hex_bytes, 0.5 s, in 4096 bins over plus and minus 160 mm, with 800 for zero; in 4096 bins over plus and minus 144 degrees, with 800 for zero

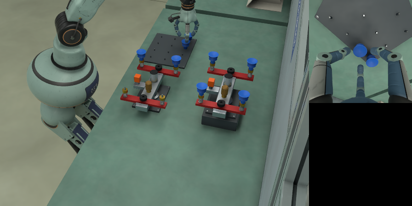R 143 1149 1777, 0 100 0, 1 0 100, 56, tips 0 -36 147, 31 18 147, -31 18 147. Base. Camera 1230, -1 66 75, 100 1 0

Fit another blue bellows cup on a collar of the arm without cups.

81C7CE9268008008009AE800800800800800800800800800800800800
